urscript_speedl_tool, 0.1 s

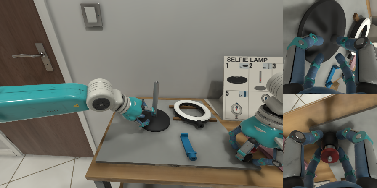R 311 298 178, 0 100 0, -41 0 91, 35, tips 0 -25 123, 24 0 123, 0 23 123, -24 0 123. L 24 274 323, 63 67 40, 2 -53 85, 35, tips 0 24 123, 24 0 123, 0 -24 123, -24 0 123. Base. Head 3 29. Camera 334, 0 48 88, 100 0 0

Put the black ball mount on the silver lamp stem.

speedl(in_tool([0.000, 0.000, 0.000, 0.00, 0.00, 0.00]), a=5) # right
rq_move(206) # right
set_thumb([0.000, 0.020, -0.001]) # right
set_index([-0.012, 0.000, 0.000]) # right
set_middle([0.000, -0.015, 0.000]) # right
set_ring([0.012, 0.000, 0.000]) # right
speedl(in_tool([0.000, 0.000, 0.000, 0.00, 0.00, 0.00]), a=5) # left
rq_move(184) # left
set_thumb([0.000, 0.000, 0.000]) # left
set_index([0.000, 0.000, 0.000]) # left
set_middle([0.000, 0.000, 0.000]) # left
set_ring([0.000, 0.000, 0.000]) # left
set_base([0.000, 0.000, 0.00])
set_head([0.00, 0.00])
